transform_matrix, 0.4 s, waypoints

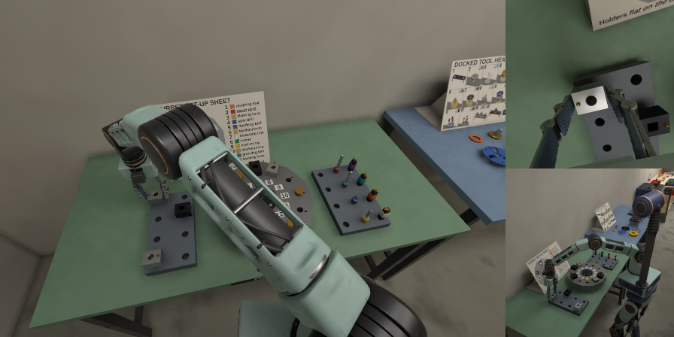R 454 498 43, 0 0 -100, 24 -97 0, 59. Base. Camera -2 138 724, 65 2 -76, 3 -100 0
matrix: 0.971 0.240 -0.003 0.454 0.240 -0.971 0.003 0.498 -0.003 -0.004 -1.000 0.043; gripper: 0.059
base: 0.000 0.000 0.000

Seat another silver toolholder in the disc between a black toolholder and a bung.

matrix: 0.971 0.240 -0.004 0.454 0.240 -0.971 0.003 0.498 -0.003 -0.004 -1.000 0.045; gripper: 0.040
